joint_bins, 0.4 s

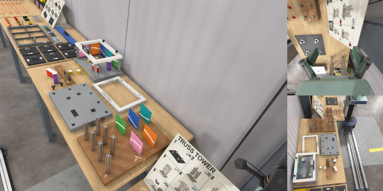R joints 83 110 185 157 0 -110 -83, 146 -747 250, 0 0 -100, 0 -100 0, 96. Torso joints 555. Base. Camera 211 -296 805, 56 -56 -61, -61 -78 15

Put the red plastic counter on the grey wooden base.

128 129 128 128 128 127 128 255 138 128 128 128
